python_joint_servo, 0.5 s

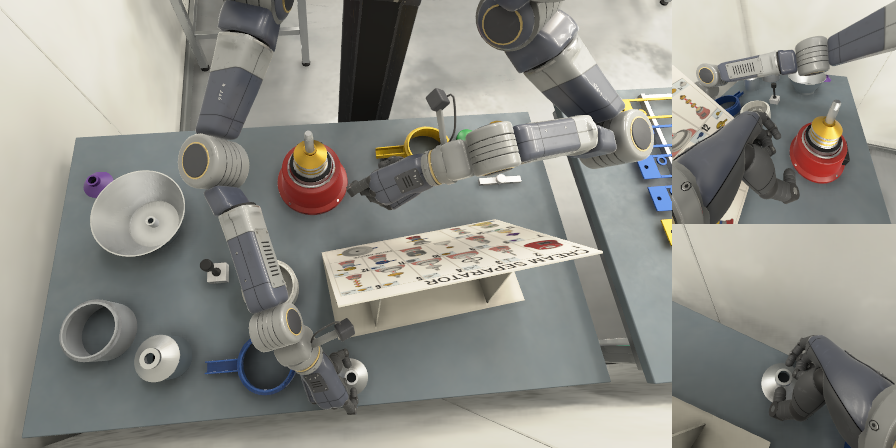R joints 9 63 -69 37 85 -40 3, 676 13 14, -14 45 -88, 95 31 0, 21, tips 17 21 106, 17 72 108, 6 44 74, -10 40 66, -21 39 60. L joints 55 64 -87 124 87 -60 27, 304 1 173, -43 -39 -81, -67 74 -1, 32, tips 16 -14 108, 16 -79 109, 6 -43 74, -10 -41 66, -22 -39 60. Torso joints 534. Base. Camera 626 -42 791, -33 -1 -94, -9 100 2
right.servo_j([0.161, 1.101, -1.208, 0.644, 1.476, -0.707, 0.048])
right.gripper.move(0.021)
right.move_thumb(0.017, 0.021, 0.106)
right.move_index(0.017, 0.072, 0.108)
right.move_middle(0.006, 0.044, 0.074)
right.move_ring(-0.010, 0.040, 0.066)
right.move_little(-0.021, 0.039, 0.060)
left.servo_j([0.957, 1.109, -1.517, 2.158, 1.514, -1.046, 0.467])
left.gripper.move(0.032)
left.move_thumb(0.016, -0.014, 0.108)
left.move_index(0.016, -0.079, 0.109)
left.move_middle(0.006, -0.043, 0.074)
left.move_ring(-0.010, -0.041, 0.066)
left.move_little(-0.022, -0.039, 0.060)
torso.move(0.534)
base.move(0.000, 0.000, 0.000)

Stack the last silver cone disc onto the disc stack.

right.servo_j([0.160, 1.101, -1.208, 0.642, 1.476, -0.705, 0.048])
right.gripper.move(0.012)
right.move_thumb(0.018, 0.027, 0.106)
right.move_index(0.018, 0.062, 0.108)
right.move_little(-0.021, 0.039, 0.059)
left.move_thumb(0.015, -0.014, 0.108)
left.move_index(0.015, -0.080, 0.109)
left.move_middle(0.006, -0.043, 0.073)
left.move_little(-0.021, -0.039, 0.059)
